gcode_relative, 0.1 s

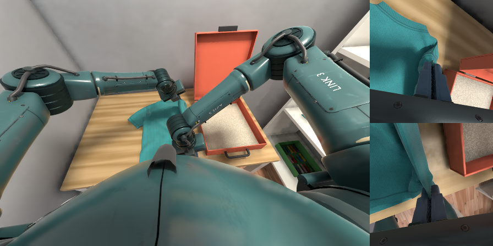R 297 -76 55, -3 -27 -96, 0 -96 27, 3. L 599 -37 104, 46 -28 -84, 11 -92 37, 3. Base. Camera 103 -10 541, 60 -8 -80, -13 -99 0

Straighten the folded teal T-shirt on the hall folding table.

T1 G91 G1 X0.2 Y2.6 Z-1.5 A-1.1 B-0.4 C0.0 S5.2
T2 G91 G1 X0.5 Y5.7 Z-6.0 A-0.6 B0.5 C0.4 S4.8
